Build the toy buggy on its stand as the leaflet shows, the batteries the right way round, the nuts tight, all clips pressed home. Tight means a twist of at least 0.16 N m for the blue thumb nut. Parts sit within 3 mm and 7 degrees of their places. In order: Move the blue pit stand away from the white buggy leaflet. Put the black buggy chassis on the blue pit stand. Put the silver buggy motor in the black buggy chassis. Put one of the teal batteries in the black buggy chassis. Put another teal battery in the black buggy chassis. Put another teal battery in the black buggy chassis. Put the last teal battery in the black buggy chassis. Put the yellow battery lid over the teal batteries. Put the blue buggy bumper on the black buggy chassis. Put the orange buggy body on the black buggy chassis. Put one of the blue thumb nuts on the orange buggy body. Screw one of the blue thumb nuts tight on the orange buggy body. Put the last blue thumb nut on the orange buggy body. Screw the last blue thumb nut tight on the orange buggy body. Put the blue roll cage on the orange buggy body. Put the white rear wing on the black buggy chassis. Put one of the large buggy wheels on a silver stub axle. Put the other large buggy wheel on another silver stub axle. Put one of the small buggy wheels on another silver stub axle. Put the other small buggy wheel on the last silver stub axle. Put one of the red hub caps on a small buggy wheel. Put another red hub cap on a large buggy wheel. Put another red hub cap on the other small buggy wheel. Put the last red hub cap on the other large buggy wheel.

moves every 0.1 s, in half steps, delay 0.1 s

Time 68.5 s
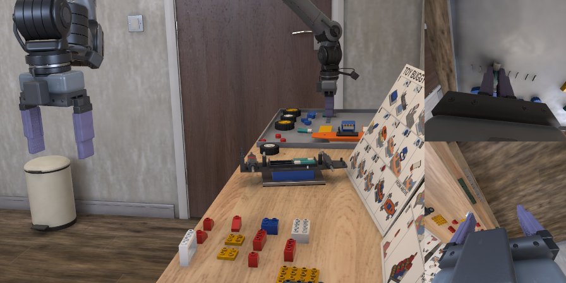C514 R436560466499600499411500546094e427523553 L602612737500600502473502404013e551490717

L496488493500498500500
L491466480e461482530
L479456455500490500500
L466456419500478500500
L457464394499466501500
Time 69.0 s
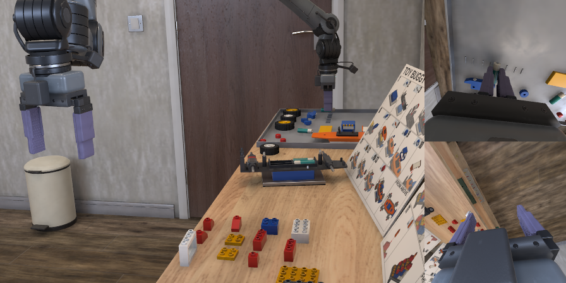C514 R436560466499600499411500546094e427523553 L599605730500600502479502402013e543486722

L454474385499452501500e425522498
L454480383500442500500e427540481
L455480378500434500500e435546470
L459480377497430500500e443550458
L458480378497426500500e445554448
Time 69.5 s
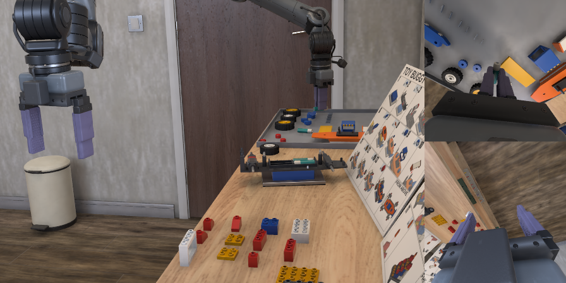C514 R436559466499600499411500546094e426523553 L584597695499600501537502407013e520495718

L455482381500424500500e448558438
L455486387500424500500e452558431
L458488390499424501500e456556421
L461490392499424501500e457552411
L463492394500422500500e454546402
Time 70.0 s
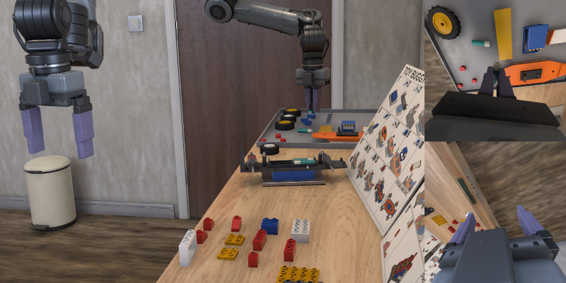C514 R436559466499600499411500546094e426523553 L572593666499600500587501450013e508508703

L463492397500422500500e447538398
L461492398500424500500e446522411
L461494398500424500500e457504449
L461494395500424500500e484494493
L460496394500424500500
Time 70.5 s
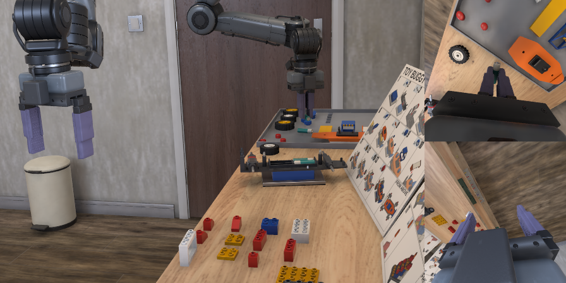C514 R436559466499600499411500546094e426523553 L559590633499600499595502530013e494516680

L458498392500424500500
L454500388499424499500
L452502381499424499500
L455504376497426500500
L458504373497432500500
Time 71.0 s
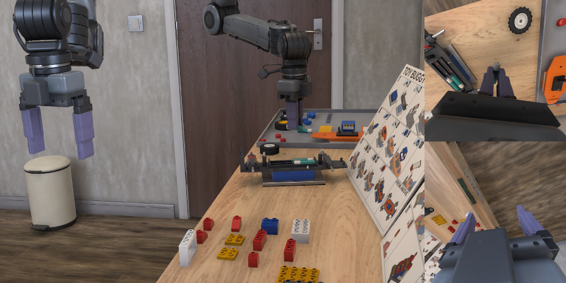C514 R436560466499600499411500546094e426523553 L548591604500600499556501583013e507518683

L455506376499438501500
L458510387499448501500
L461516401500458500500
L472520427500472500500
L483524460497484500500
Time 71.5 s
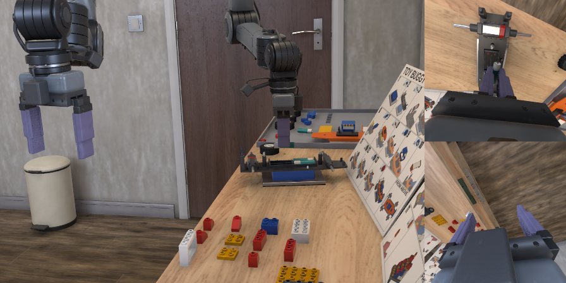C514 R436559466499600499411500546094e426523553 L537595570500600499507501600013e521525659

L491520483
L496508496500498500500
hold
hold
hold
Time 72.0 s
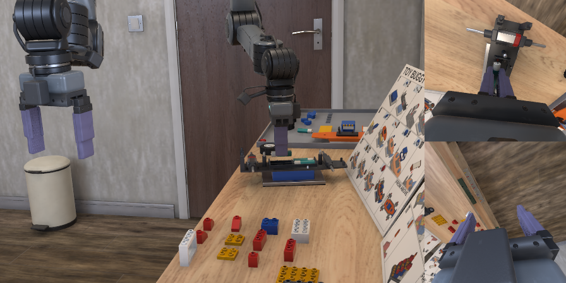C514 R436560466499600499411500546094e427523553 L536597568501600499504501600013e521525657

hold
L503508503500502500500
L506516505
L503518506500502500500
L497514503
L494510500
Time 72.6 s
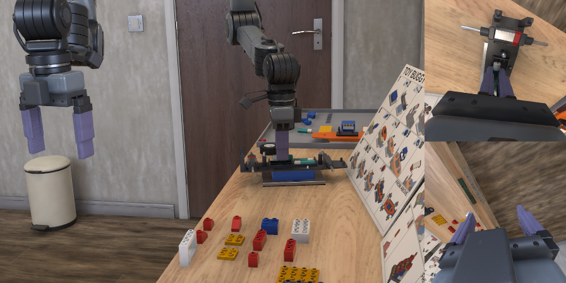C514 R436560466499600499411500546094e427523553 L536600569500600499505501600013e521525657

L494508500
L497510500
L500512500
L500508500
hold
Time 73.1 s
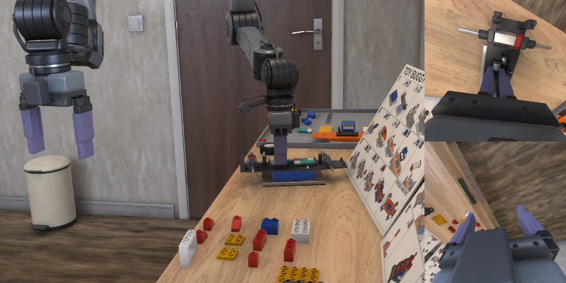C514 R436559466499600499411500546094e427523553 L535603569500600499505501600013e521525657

hold
L501500501500500500514
L501500501500500500512
hold
L499502501
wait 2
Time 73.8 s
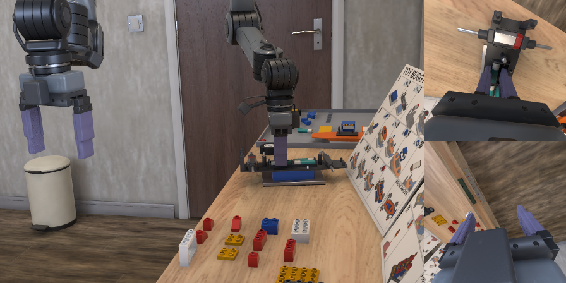C514 R436560466499600499411500546094e427523553 L535603569501600498505502600025e521525657

L500496500
L499474507500502500500
L495454523500506500500
L491456557500520500500
L487468587500536500500
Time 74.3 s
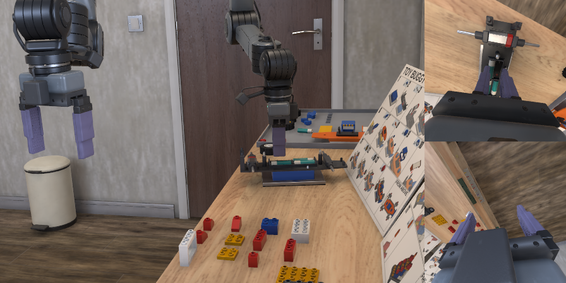C514 R436559466499600499411500546094e427523553 L534596575500600498513502599025e520524665

L489484602500556500500
L492494605500570500500
L496496598500576500500
L499496592501576499500
L503496582501574499500
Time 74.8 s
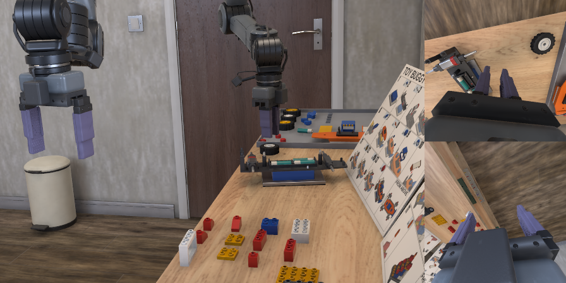C514 R436560466499600499411500546094e427523553 L532593604500600498570502572025e517516691

L507498578500574500500e500470555
L509500572501576501500e509472549
L512500569501576501500e523472546
L515500566500574500500e540470545
L516500565500574500500e561464546
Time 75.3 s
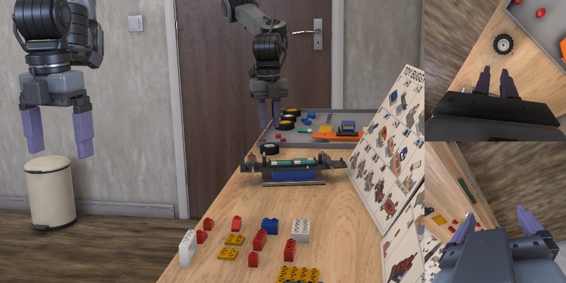C514 R436560466499600499411500546094e427523553 L535592625499600498600501506025e523508706

L516502565501576501500e581456543
L519504562500576500500e595446539
L523504560500574500500e596440535
L522506562500574500500
L525506561500574500500
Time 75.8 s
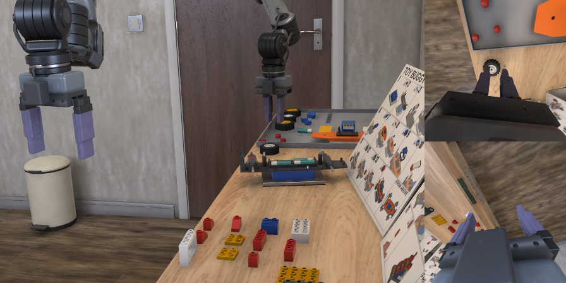C514 R436560466499600499411500546094e426523553 L541593641498600500582501443025e544496715

L528506564500576500500
L532508565500576500500
L538510565500574500500
L540512565500574500500
L543514568500576500500
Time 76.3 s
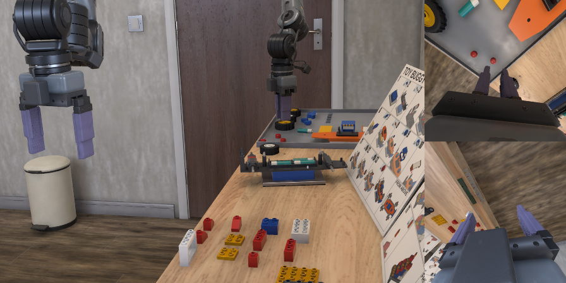C514 R436560466499600499411500546094e426523553 L551595659499600501523501403025e565477718

L550516572500576500500
L559516574500574500500
L559514572500564500500
L552514565500552500500
L537512548500534500500
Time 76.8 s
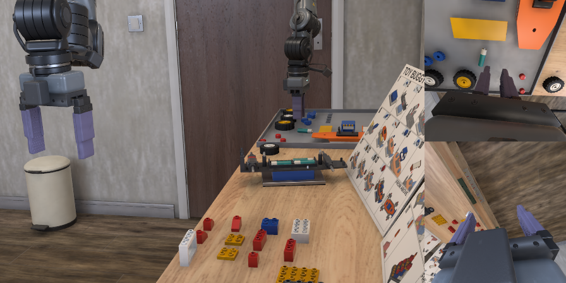C514 R436560466499600499411500546094e426523553 L566600678500600502457501410025e575463716

L525508529500520500500
L512504514
hold
hold
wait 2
L500516500500496500500
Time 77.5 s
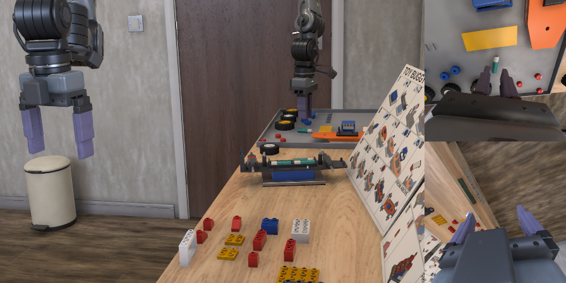C514 R436559466499600499411500546094e426523553 L571601684500600502445501416025e577461716

L501534499500490500500
L499540499
L500538500
L501532501501498499500
L500522500
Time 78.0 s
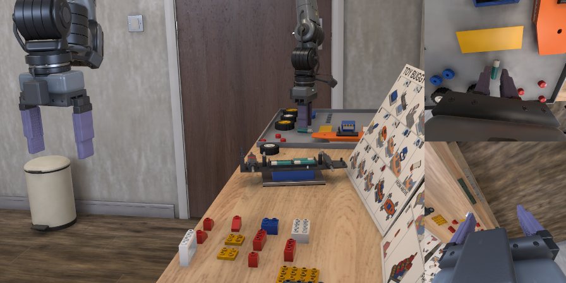C514 R436559466499600499411500546094e426523553 L571610684500600502449501414025e571471716

L500512500
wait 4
L500500500500500500481
hold
hold
hold
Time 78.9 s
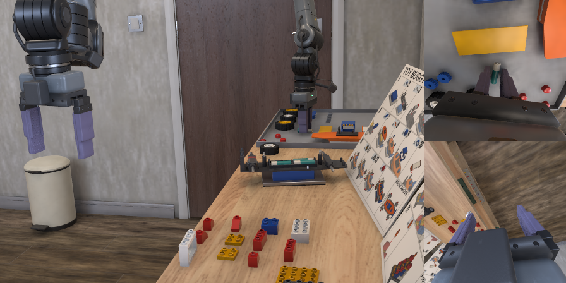C514 R436560466499600499411500546094e427523553 L571612684500600502450502414025e570473716

hold
hold
L498488493
L495470482
L489458457497498500500
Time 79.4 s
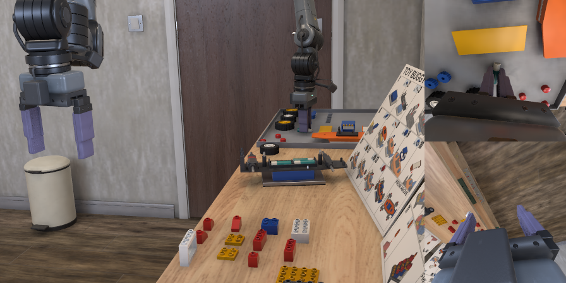C514 R436560466499600499411500546094e426523553 L571610683500600502450502414013e572470716

L476454423496494502500
L467460398496490504500e496516496
L464468387494488503500
L462472382493486504500
L465474379493484504500
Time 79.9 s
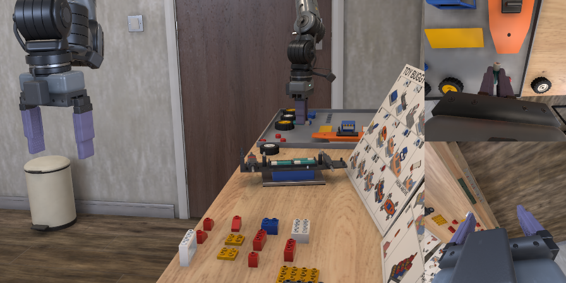C514 R436559466499600499411500546094e426523553 L564600661499600498456498410013e572473715

L466476378492482503500
L463480378490482502500
L462484380489482503500
L462488380490480505500
L464490381492480503500
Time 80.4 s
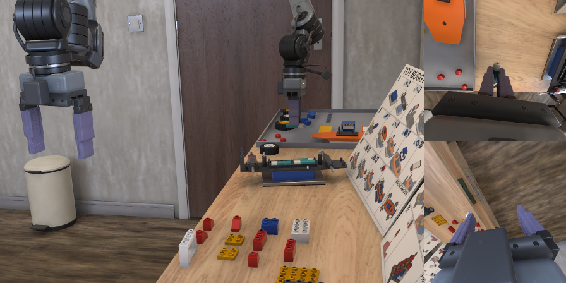C514 R436560466499600499411500546094e426523553 L553594624496599488474488404013e562497703

L463492378490482502500e455576431
L463494375492484500500e454572424
L463496375492484500500e459562415
L468504382492486500500e468548418
L473516400494490500500
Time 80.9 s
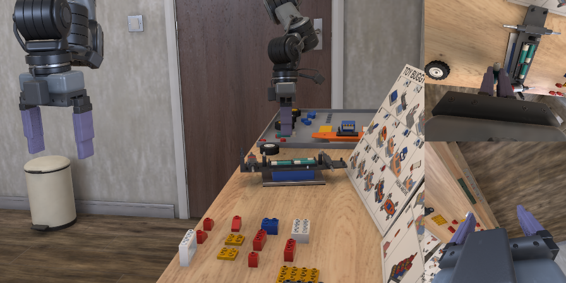C514 R436559466499600499411500546094e426523553 L543592593497598480489480403013e552513686

L479522429497494500500
L489522457497496500500
L495518482
L498508496
hold
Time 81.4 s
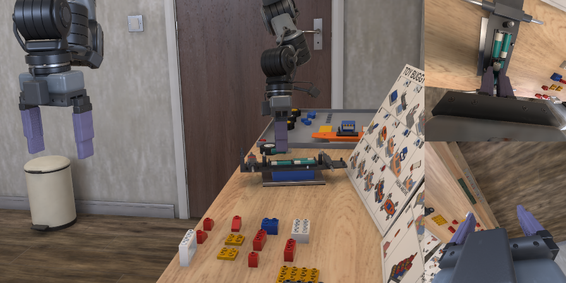C514 R436559466499600499411500546094e426523553 L538598576498597477495477403013e549518671

L500500500
hold
hold
L499506501
L499514501
L499514501
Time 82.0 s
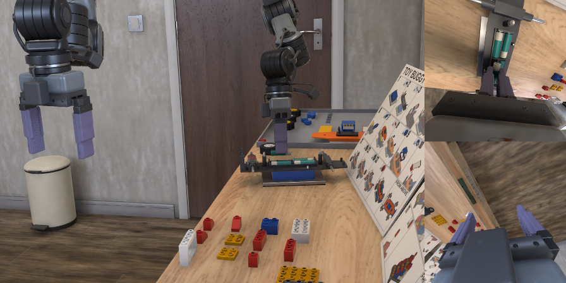C514 R436560466499600499411500546094e427523553 L538599575498597477495477403013e549518671

L497510500
L496508499
L494508500
L494508500
L497508500
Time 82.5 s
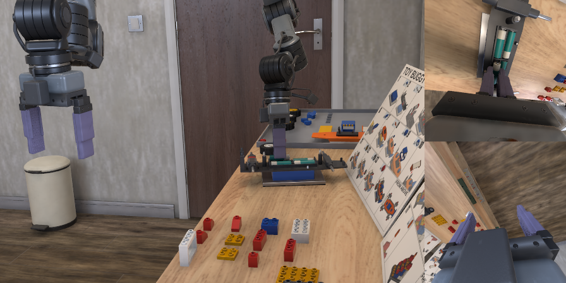C514 R436559466499600499411500546094e427523553 L537602576499597477495477403013e550518671

hold
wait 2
L497500500500500500514
L497500500500500500506
hold
hold
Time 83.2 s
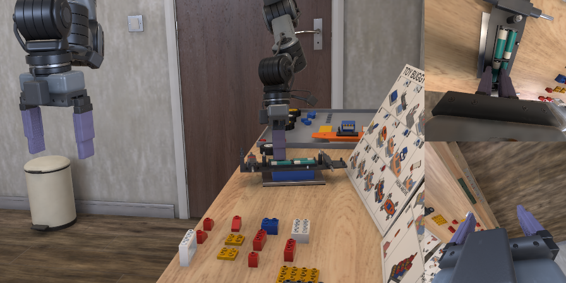C514 R436560466499600499411500546094e427523553 L536602576499597477495477403026e550518670

L504488504500498500500
L509466514
L517458538501494501500
L532464571504486501500
L546476598506476500500
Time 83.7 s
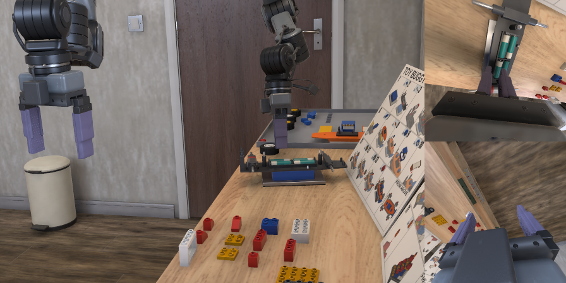C514 R436559466499600499411500546094e427523553 L539595581499597478499478403019e550517675

L555488611506466500500
L558494617507458501500e496456592
L558498620509454503500e489454585
L556500618510450504500e488452577
L559502618510448504500e489452567
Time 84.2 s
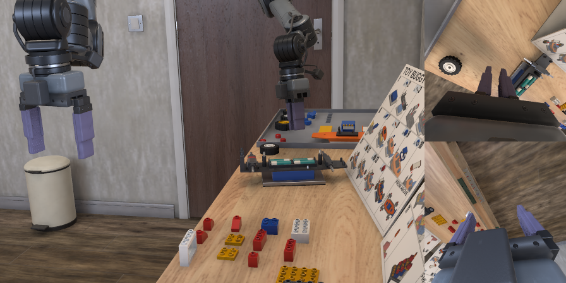C514 R436559466499600499411500546094e427523553 L556592617505599486540485410019e549503704

L558506620509446505500
L555508620509444505500
L556512618509446505500
L555518620507448507500e486460539
L552520617506452508500e484468532
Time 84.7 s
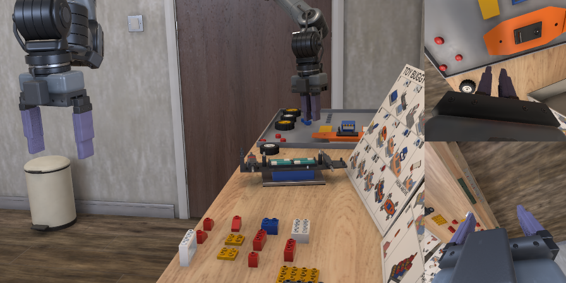C514 R436559466499600499411500546094e427523553 L570594647504600495578494438019e547492716

L552522614504456507500
L549524606503462506500
L544524596503470506500
L534520575503478503500
L523514549501488501500
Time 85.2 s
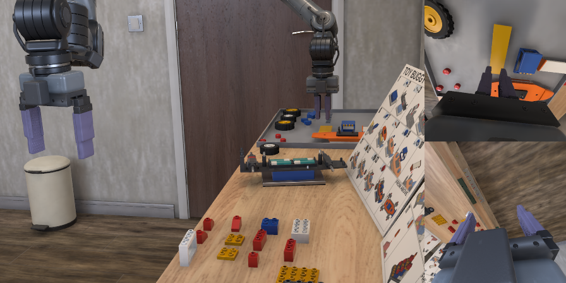C514 R436560466499600499411500546094e427523553 L583601678499600499596501471019e544485723

L511508524500494500500
L503502508
hold
hold
hold
hold
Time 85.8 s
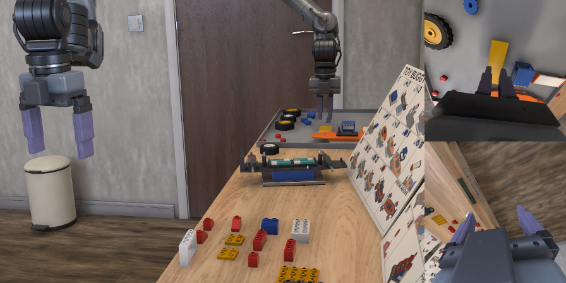C514 R436560466499600499411500546094e427523553 L585602681499600499597501474019e544484723

L500500500501500501537
hold
hold
hold
hold
hold
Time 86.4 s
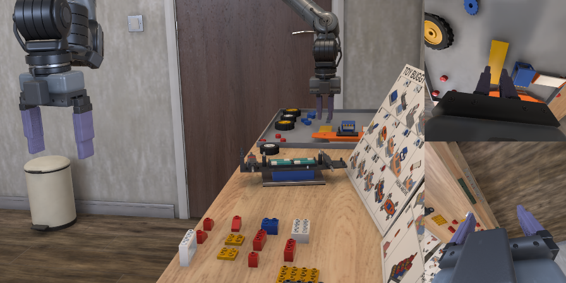C514 R436560466499600499411500546094e426523553 L584602681498600500597502474030e545485723

hold
hold
L500508500
L499524501500502500500
L497536500
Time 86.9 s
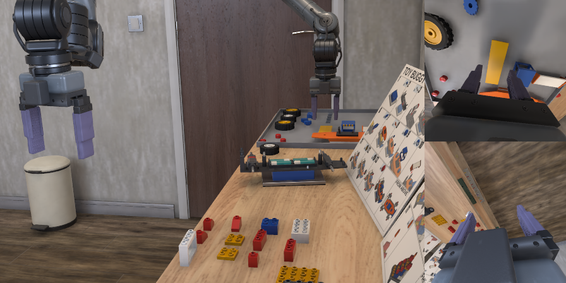C514 R436560466499600499411500546094e427523553 L585604681498600500597502474056e545486722

L499538499
L501532499
L500524500
L497516500
hold
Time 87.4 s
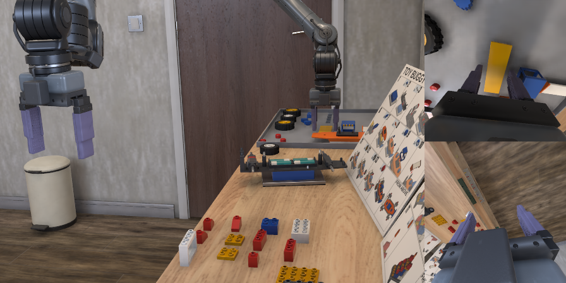C514 R436559466499600499411500546094e426523553 L584612681498600500596502473056e545491718

hold
L503500500
hold
L500500500
hold
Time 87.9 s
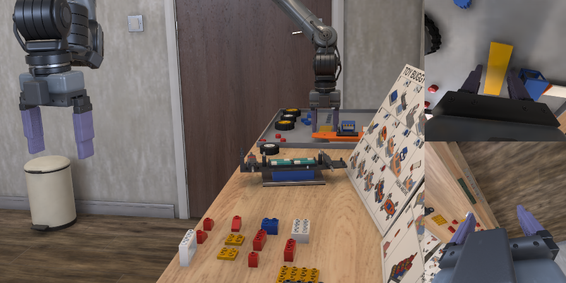C514 R436560466499600499411500546094e426523553 L584613681498600500596502473056e545491718

hold
hold
L500500500500500500471
hold
hold
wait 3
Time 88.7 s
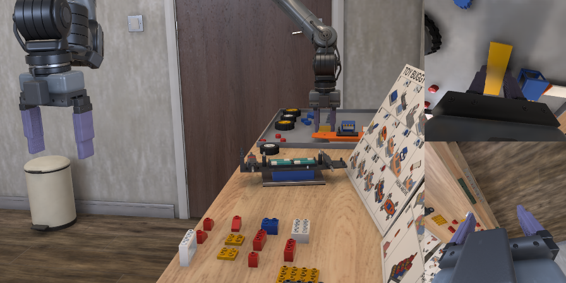C514 R436560466499600499411500546094e426523553 L584613681498600500596502473038e545491718

L501486496
L504460490
L512438476500504500500
L520424453500506500500
L527432424500512500500
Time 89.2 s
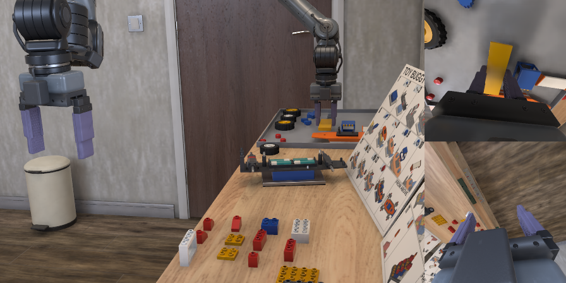C514 R436560466499600499411500546094e426523553 L586602677498600500596502472038e547486721

L531460400501520501500e548530457
L530482383501528501500e553548435
L524492378500536500500e551550425
L512496377500542500500
L495500377500548500500
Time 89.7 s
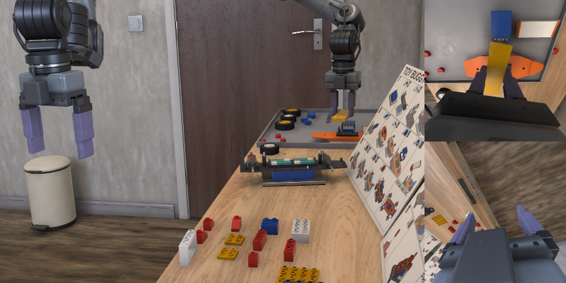C514 R436559466499600499411500546094e426523553 L593594647499600501585502448038e561497704

L479500379500552500500
L466498381499556501500
L451496388499558501500
L437494397500556500500e499534425
L422494408500552500500
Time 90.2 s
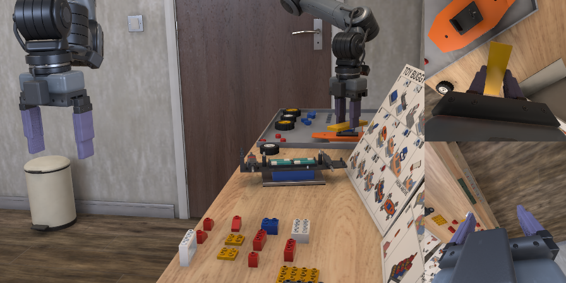C514 R436560466499600499411500546094e426523553 L585593615499600502547502412038e565508681

L409494415500550500500e506518435
L404496424500544500500e521506437
L399500433499538501500e504512438
L399504444499530501500
L404506456500522500500
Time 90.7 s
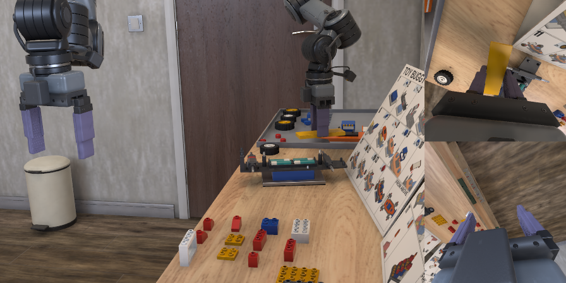C514 R436560466499600499411500546094e426523553 L559593593500600501506501400038e565513664

L425504468500516500500
L454502482500510500500
L477500492
L491500497
hold
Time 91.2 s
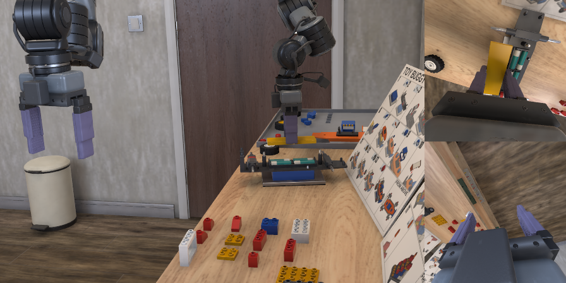C514 R436560466499600499411500546094e427523553 L545593587500600502495502400038e560516658

hold
hold
hold
L499504475
L500508450
L498512438500500503500
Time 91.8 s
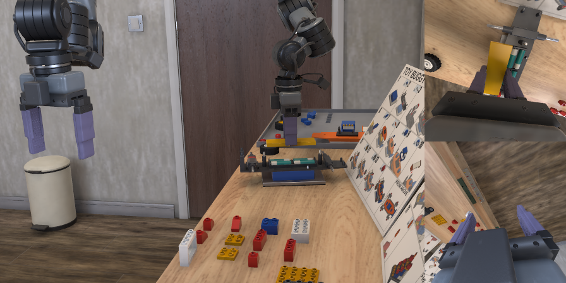C514 R436560466499600499411500546094e427523553 L545594581500600502495502400038e560516653

L498518443
L499522466
L500522486
L500514497
L501504499
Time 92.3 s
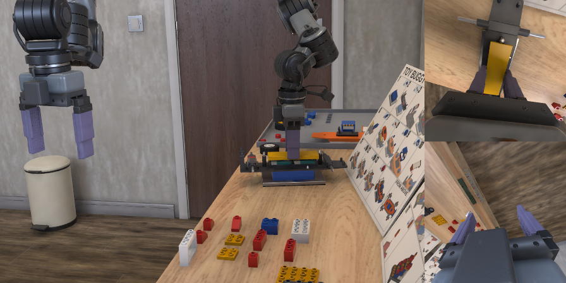C514 R436560466499600499411500546094e426523553 L544600573499600502495502400038e559516645

hold
hold
hold
L497500503
L494500503500502500500
L497502503
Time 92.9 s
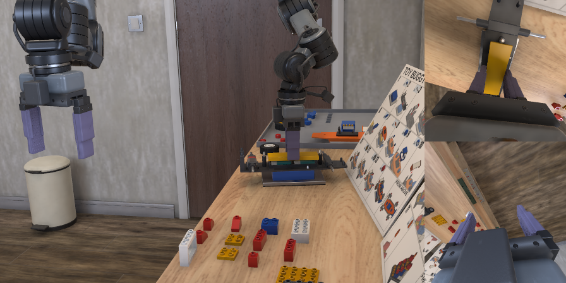C514 R436560466499600499411500546094e427523553 L544600573499600502495501400038e559516645

L499506501
L499506501
L499504501
hold
L500502500
hold
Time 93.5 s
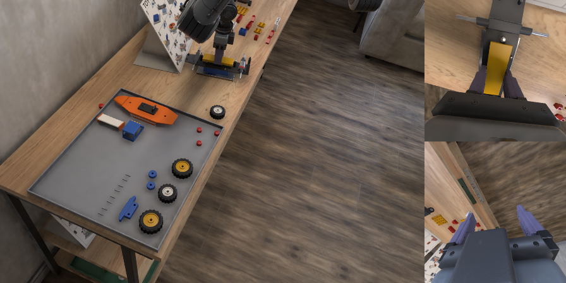C549 R646674630501600501583500445094e646637542 L528715535501600498517501599038e504630465

hold
L499506502
L499510502
L499512502
L500512503
hold
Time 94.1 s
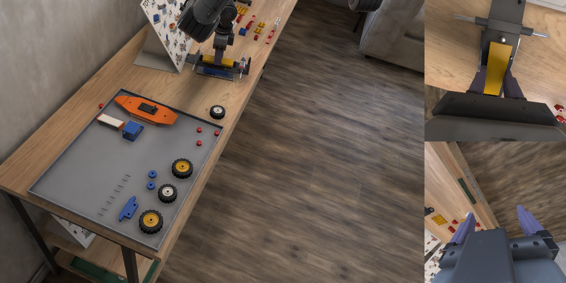C549 R646674630501600501583500445094e646637542 L527716535501600498517502599038e504630466

hold
hold
L500500503500500500500
hold
hold
hold
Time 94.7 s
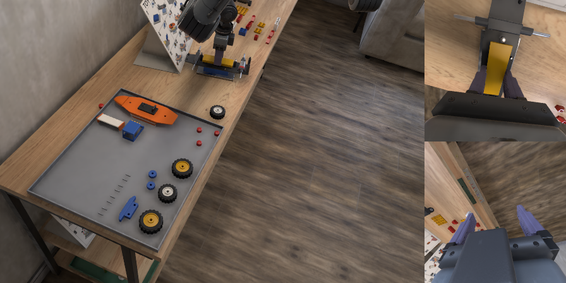C549 R646674630501600501583500445094e646637542 L527716535500600498517502599038e504630466

L500500500
hold
hold
hold
L500500500500500500526
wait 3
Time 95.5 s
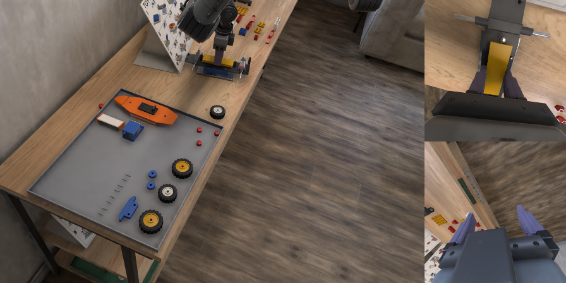C549 R646674630501600501583500445094e646637542 L527716535500600498517502599048e504630465

hold
hold
L500496500
L494480495
L484464485
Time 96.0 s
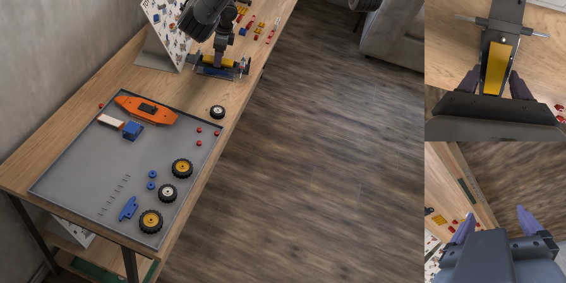C549 R647674630501600501583500445094e646637542 L527714535500600498517502599064e504630465

L460464460
L436470435498500499500
L421478416498502499500e436468425
L417486408e427454413
L420490403500504500500e442450404
